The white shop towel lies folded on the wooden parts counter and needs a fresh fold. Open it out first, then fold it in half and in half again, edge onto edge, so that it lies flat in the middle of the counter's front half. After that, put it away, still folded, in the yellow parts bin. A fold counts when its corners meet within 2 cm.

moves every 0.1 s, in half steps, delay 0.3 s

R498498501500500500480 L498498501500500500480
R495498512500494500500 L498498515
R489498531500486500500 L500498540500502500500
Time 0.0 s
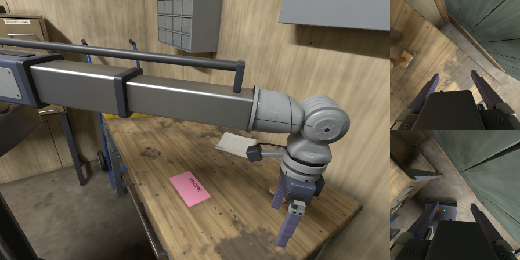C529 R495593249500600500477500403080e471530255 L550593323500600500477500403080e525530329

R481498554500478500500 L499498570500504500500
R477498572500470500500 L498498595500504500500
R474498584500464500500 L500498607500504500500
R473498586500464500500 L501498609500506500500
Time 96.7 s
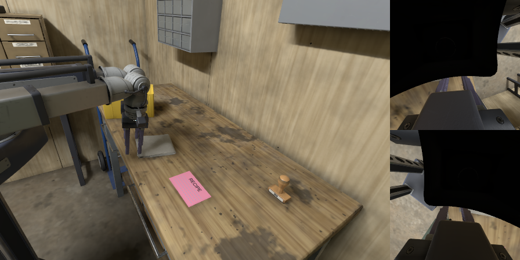C529 R452608400488599495593513534030e442546385 L443608425487599495407487466030e431546413

R501506497 L499506498
R501506497 L499504498
L499504498
R499502498
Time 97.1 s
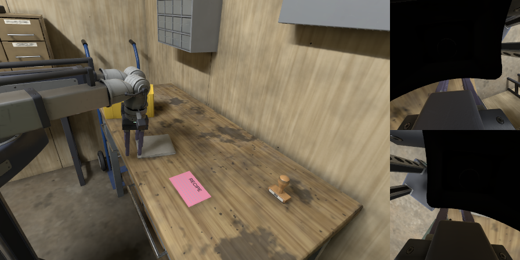C529 R452610400488599495593513534030e442548385 L443610425487599495407487466030e431548413

hold
hold
hold
hold
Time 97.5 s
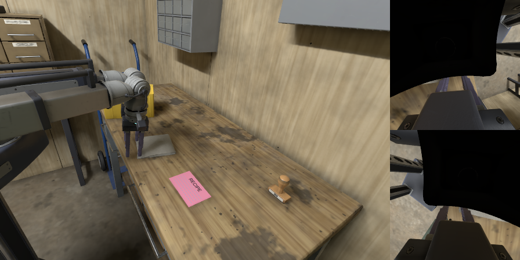C529 R452611400488599495593513534030e442549385 L443611425488599495407487466030e431549413

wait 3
R499494498 L499494498
R499482498e502484499 L499482498e500484500
R501466497e502468499 L499466498e502468499
R501458497e502460499 L501458497e502460499
R499462498e500464500 L501462497e502464499
R499478498e500480500 L499478498e500480500
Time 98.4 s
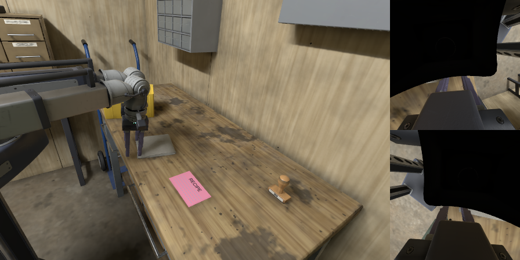C529 R452610400488599495593513534030e442548385 L443610425488599495407487466030e431548413

hold
L499498498
hold
hold
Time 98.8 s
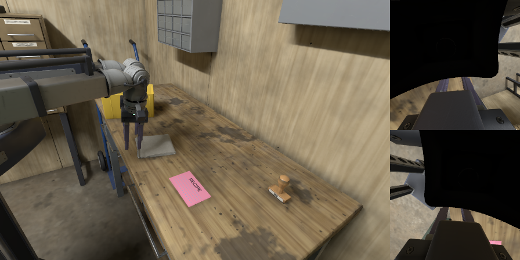C529 R452603400488599495593513534030e442541385 L443603425487599495407487466030e431541413

R509498476501500497500 L505496496500500500540
R518498450502500493500 L511498494501500497540
R527500425504500492500 L518498492501500497540
R530500409504500492500 L525498492501502496540
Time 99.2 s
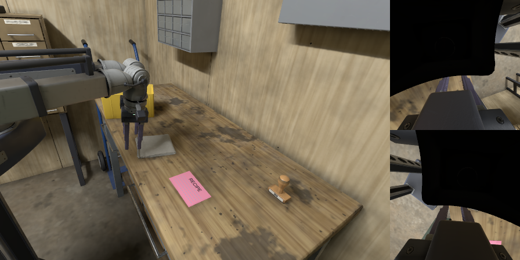C529 R452603400488599495593513534030e443541385 L443603425487599495407487466030e431541413

R533500399502502493500 L531500492501502496537
R533500399502506493500 L532500490503502495500
R533498399502510493500 L536498489503500495500
R531498398501514496500 L540498487502500493500
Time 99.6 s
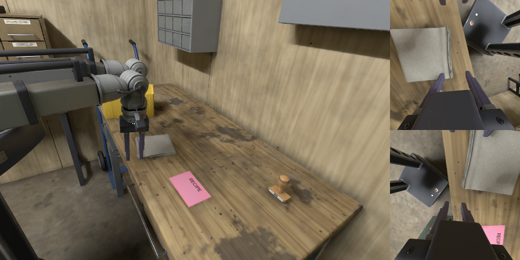C529 R458604384493600498594507534030e443541371 L447603424490599496406489467057e433541412

R529498399501516496500 L544498488502502493500
R529498399501518496500 L544500488502502493500
R529498399499520496500 L544498488504502492500
R530498401499520496500 L542498487504502492500
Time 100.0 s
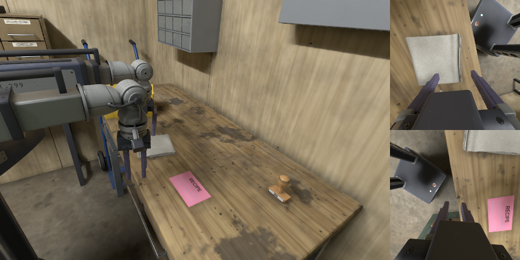C529 R465604362497600500596503526030e446541351 L455604422494600497406493467080e438541410

R524498417499516498500 L536498489502502493500
R519498440499510498500 L527498492
R511498467499506498500 L515498495
hold
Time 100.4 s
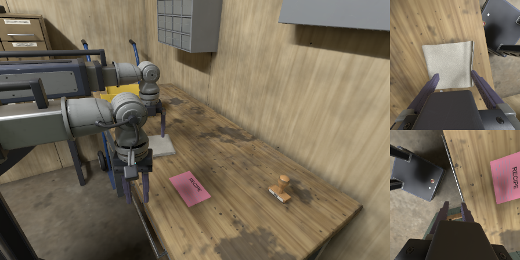C529 R471604341499600500599501512030e448541333 L465604420499600500405499468080e443541408

hold
hold
hold
hold
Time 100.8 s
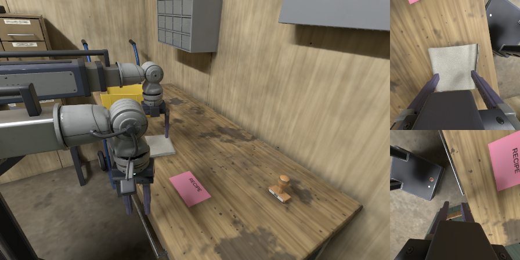C529 R473604336500600500600500509030e450541326 L468604419500600500405500469080e446541407

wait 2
R500502500 L499502498
R500514500e500516500 L499514498e497516499
R500526500e500528500 L499526498e497528499
R499528498e499530498 L499528498e497530499
R499516498e499518498 L499516498e497518499
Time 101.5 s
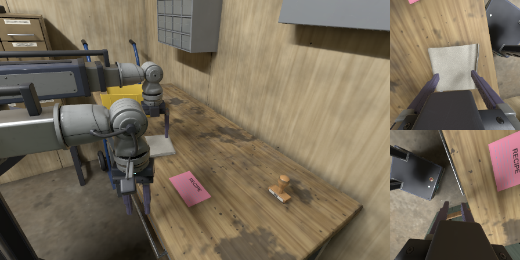C529 R473604336500600500600500509030e450541326 L468604419500600500405500469080e446541407

hold
hold
hold
hold
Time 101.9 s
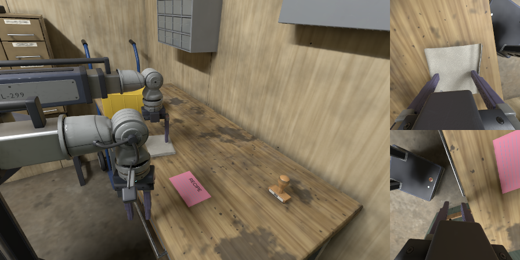C529 R473609336500600500600500509030e450546326 L467609419500600500405500469080e445546407

hold
R499500498
R499502498 L500502500
R499504498 L500504500
R500506500 L499506498
R500506500 L499506498
R499508498 L499506498
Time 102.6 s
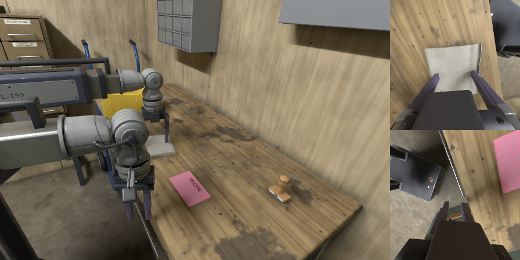C529 R473609336500600500600500509030e450546326 L467609419500600500405500469080e446546407

R499506498 L500506500
R499506498 L499506498
R499506498 L499504498
L501502497
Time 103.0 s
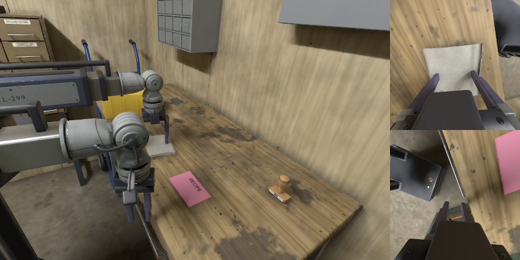C529 R473611336500600500600500509030e450548326 L467611419500600500405500469080e445548407

R499498498 L499498498
hold
hold
hold
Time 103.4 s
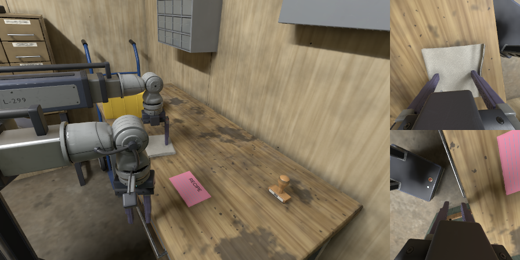C529 R472612336500600500600500509030e450549326 L467612419500600500405500469080e446549407

hold
L495498512500496500500
L489498526500490500500
L482498543500484500500
L479498553500480500500
L477498560502480499500
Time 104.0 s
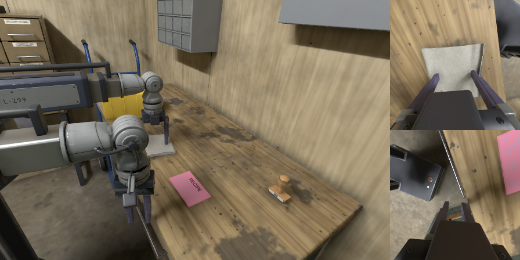C529 R472612336500600500600500509030e449549326 L467612421500600500406500467080e445549408

L478498557502480499500
L481498548502482499500
L487498538500486500500
L492498521
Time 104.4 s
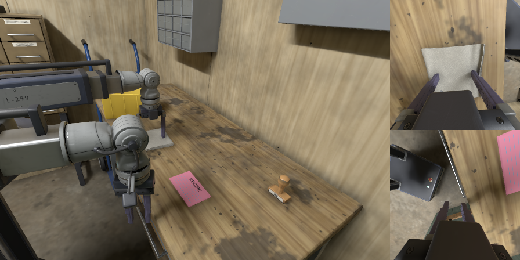C529 R472612336500600500600500509030e449549326 L462612432500600500411500454080e442549416

L496498508
hold
hold
hold
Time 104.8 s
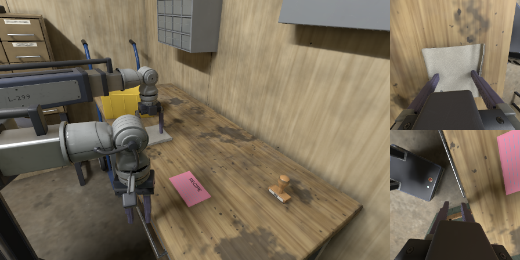C529 R472612336500600500600500509030e449549326 L460612438500600499415500447080e440549423

R500488500e500490500 L500488500e499490498
R500472500e500474500 L500472500e499474498
R499458498e500460500 L500458500e499460498
R499456498e500458500 L499456498e499458498
R499466498e500468500 L499466498e499468498
Re500484500 L499482498e499484498
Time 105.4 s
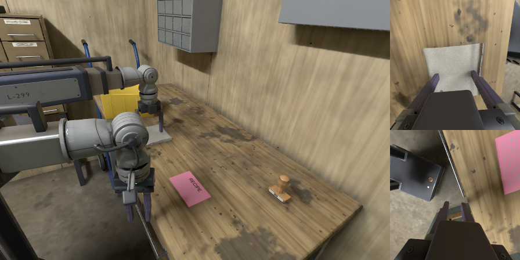C529 R473610336500600500600500509030e449547326 L460610438500600499415500447080e440547423

R499496498 Le499498498
hold
hold
R501504497 L499502498
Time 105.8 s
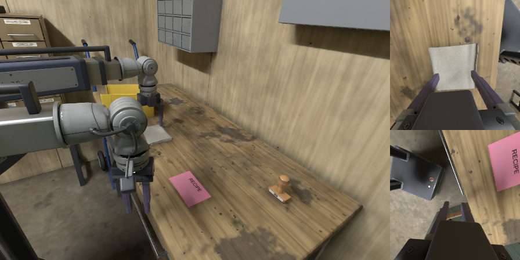C529 R472603336500600500600500509030e449540326 L460603438500600500415500447080e440540423

R501516497e500516500 L499514498e499516498
R499528498e500530500 L499528498e499530498
R499532498e500534500 L499532498e499534498
R500524500e500526500 L499524498e500526500
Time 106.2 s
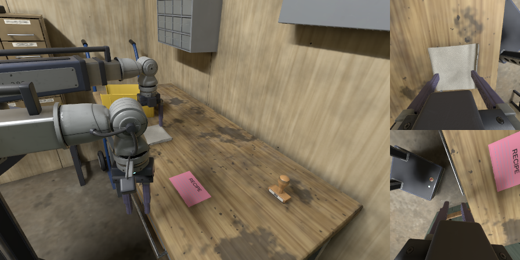C529 R473604336500600500600500509030e449541326 L460604438500600500415500447080e440541423

hold
hold
hold
hold
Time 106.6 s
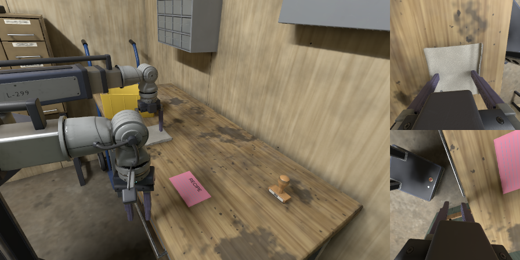C529 R473610336500600500600500509030e450547326 L460610438500600500415500447080e440547423

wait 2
R499500498 L500500500
R499504498 L500502500
R499506498 L499506498
R499506498 L499506498
R499506498 L501506497
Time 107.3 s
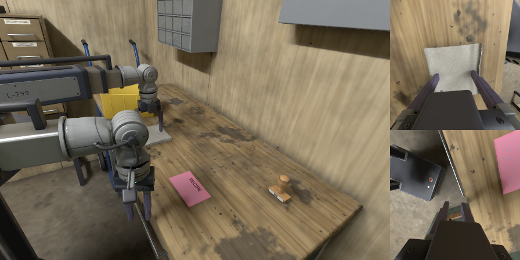C529 R473610336500600500600500509030e450547326 L460610438500600500415500447080e440547423

R499506498 L501506497
R499506498 L499504498
R499504498 L499504498
R499498498 L499498498
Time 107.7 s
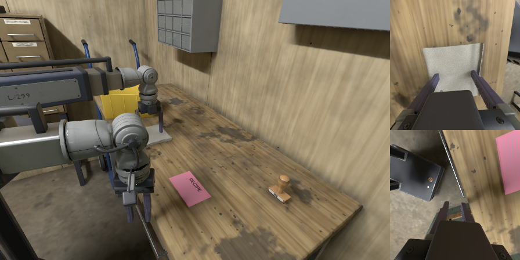C529 R472611336500600500600500509030e449549326 L460611438500600500415500447080e440549423

hold
hold
L499498498
hold
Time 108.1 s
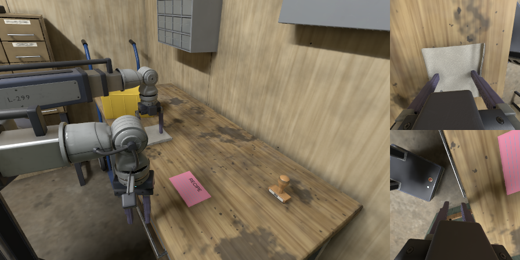C529 R472612336500600500600500509030e449550326 L460612438500600500415500447080e441550423

L499498498500500500490
L499498498500500500490
L499498498500500500490
hold
L499498498500500500490
L502498499500500500490
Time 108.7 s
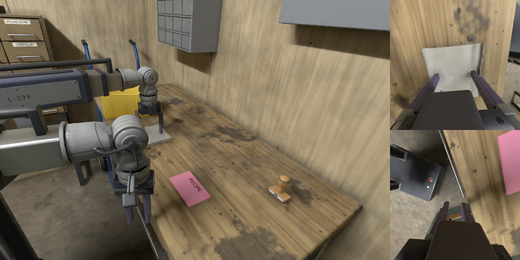C529 R472612336500600500600500509030e449549326 L460612438500600499415500447080e440549423

L502498499500500500490
L499498498500500500490
L499498498500500500490
L500498500500500500490
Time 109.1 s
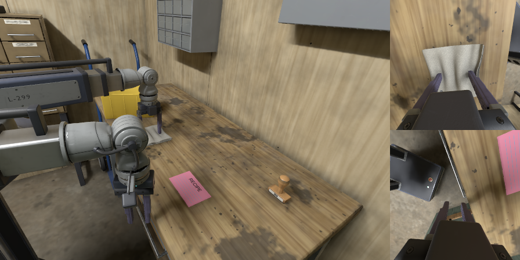C529 R472612336500600500600500509030e449549326 L460612438500600499415500447062e440549423

L499498498500500500490
L499498498502500499490
L499498498502500499490
L502498499500500500490
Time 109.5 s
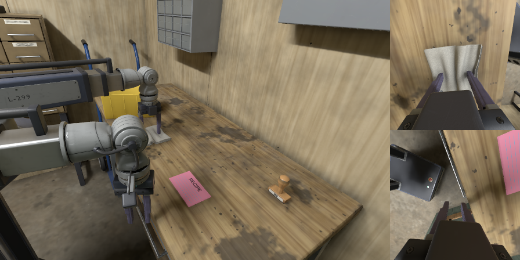C529 R472612336500600500600500509030e449549326 L460612438500600499415500447054e441549423

L502498499500500500490
L502498499500500500490
L500498500500500500490
L500498500499500498490
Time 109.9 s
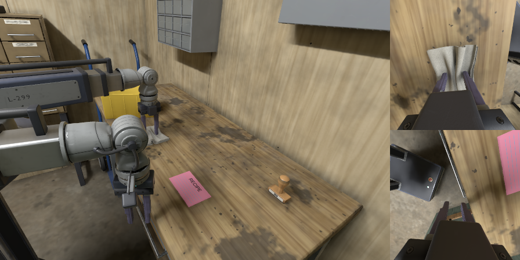C529 R472612336500600500600500509030e449549326 L460612438500600500415500447035e440549423

L499498498499500498490
L499498498500500500490
L502498499500500500494
L502498499502500499494
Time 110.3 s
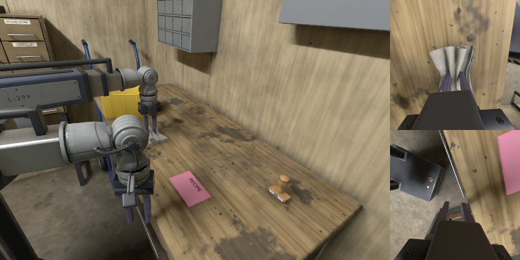C529 R472612336500600500600500509030e449549326 L460612438500600499415500447016e440549423

L500498500502500499495
L500498500500500500495
hold
hold
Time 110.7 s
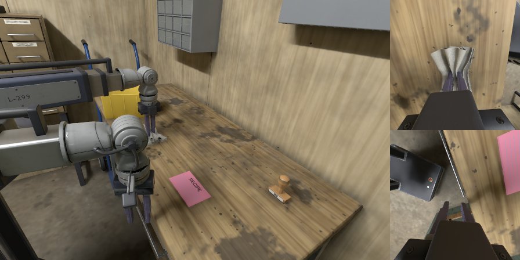C529 R472612336500600500600500509030e449549326 L460612438500600500415500448009e440549423

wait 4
R502496499 L502496499
R502488499e500490500 L502488499e499490498
R500476500e500478500 L500476500e499478498
R499464498e500466500 L499464498e499466498
R499454498e500460500 L499454498e499460498
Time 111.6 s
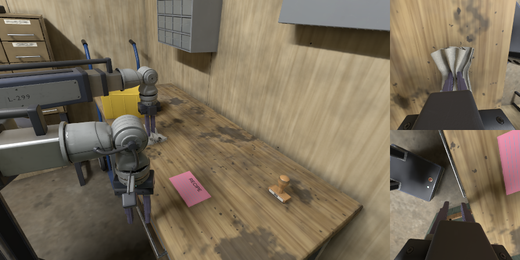C529 R472612336500600500600500509030e449549326 L460612438500600499415500447009e440549423

R499446498e500456500 L499444498e499456498
R499440498e500454500 L499440498e500454500
R499440498e500454500 L499440498e500454500
R499440498e500456500 L499438498e500456500
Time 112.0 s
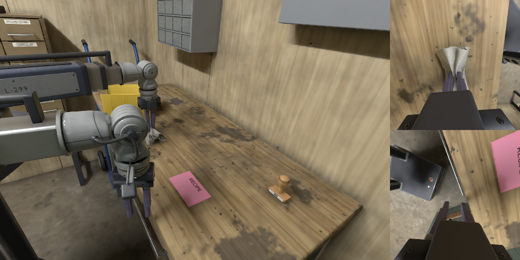C529 R472606336500600500600500509030e449543326 L460606438500600499415500447009e440543423

R499440498e500456500 L499440498e500456500
R499440498e500456500 L499440498e500456500
R499440498e500456500 L499438498e500456500
R499440498e500456500 L499440498e500456500
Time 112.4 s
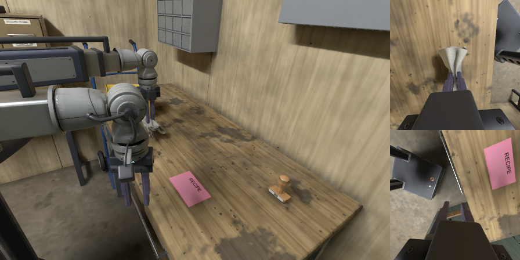C529 R472595336500600500600500509030e449533326 L460595438500600499415500447009e440533423

R499442498e500456500 L499440498e500456500
R499440498e500456500 L499440498e500456500
R499440498e500456500 L499440498e500456500
R499442498e500456500 L499440498e500456500
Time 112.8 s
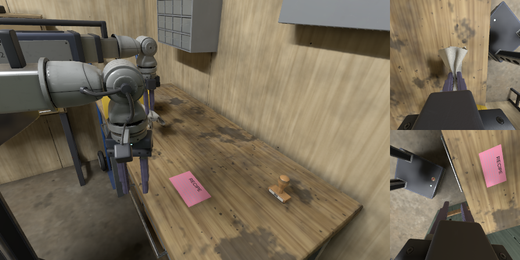C529 R472585336500600500600500509030e449523326 L460585438500600499415500447009e440523423

R499440498e500456500 L499438498e500456500
R501440497e500456500 L499440498e502456499
R501444497e500456500 L499442498e502456499
R499450498e500456500 L501450497e502456499
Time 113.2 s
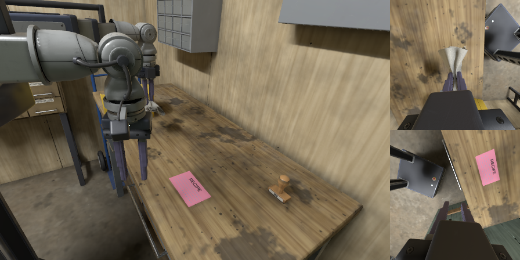C529 R472575336500600500600500509030e449513326 L460575438500600499415500447009e440513423

R499464498e500464500 L501462497e502464499
R500480500e500482500 L499480498e500482500
hold
hold
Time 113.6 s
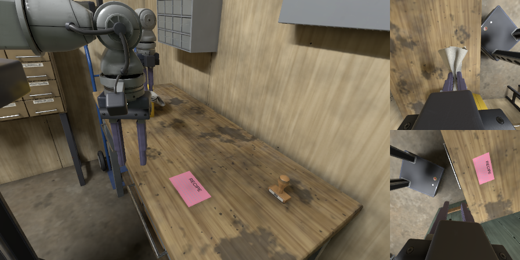C529 R472565336500600500600500509030e449503326 L460566438500600499415500447009e440503423

hold
hold
hold
L486498517500488500500
L473498540500474500500
